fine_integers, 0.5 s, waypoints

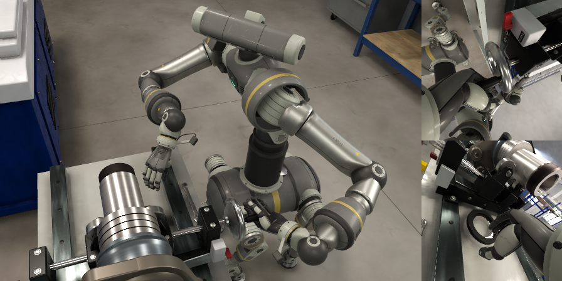R 530 193 118, 14 16 -98, 63 75 21, 42, tips 13 11 105, 18 66 106, 3 66 105, -10 69 102, -23 68 92. L 335 417 211, 45 -77 45, 0 50 87, 6, tips 13 -29 105, 18 -47 106, 4 -47 106, -10 -48 102, -23 -49 92. Camera 679 948 1006, -28 -68 -68, -94 33 6
53013,19301,11765,10474,28656,3094,4218,1277,1148,10454,1755,6637,10565,304,6615,10547,-1027,6940,10215,-2307,6755,9153,33480,41653,21146,10276,4259,2444,552,1262,-2933,10472,1757,-4745,10551,351,-4745,10558,-1040,-4782,10238,-2326,-4875,9171

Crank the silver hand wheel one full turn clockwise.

52461,18563,12363,10469,28691,3042,4189,1312,1243,10473,1761,6597,10545,307,6638,10542,-1027,6747,10215,-2282,6845,9129,33499,41680,21129,10273,4257,2442,0,1370,-4569,9983,1685,-3707,10234,350,-4023,10371,-1044,-3840,10250,-2331,-4042,9177
